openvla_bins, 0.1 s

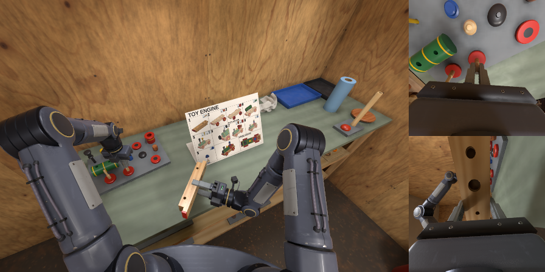R -36 205 690, -95 -23 22, -1 70 72, 56. L -381 137 817, 0 69 72, 100 4 -4, 8. Base. Camera 770, 0 -69 -72

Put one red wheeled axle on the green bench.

128 128 128 128 128 128 106 128 123 123 128 128 128 0 128 128 128
